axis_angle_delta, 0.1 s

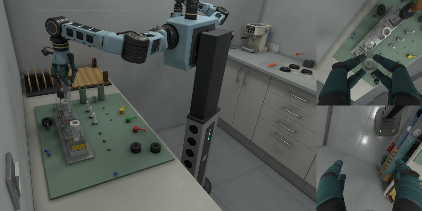R 339 -331 380, 0 0 -100, 0 100 0, 112, tips 19 -66 131, 19 66 131, -19 66 131, -19 -66 131. L 261 613 318, 0 0 -100, 34 -94 0, 15, tips 19 16 131, 19 -15 130, -19 -15 130, -19 16 130. Base. Camera -582 1136 736, 50 -72 -48, -80 -60 6

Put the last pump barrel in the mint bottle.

right position: 0.0 0.0 0.0
left position: -0.1 0.0 -3.4; rotation: -0.51 0.48 0.72 0.7; gripper: 0.0; thumb: -0.1 -0.5 -0.2; index: 0.1 1.1 -0.4; middle: 0.1 1.0 -0.4; ring: 0.1 -1.3 -0.5
base: 0.0 0.0 0.0
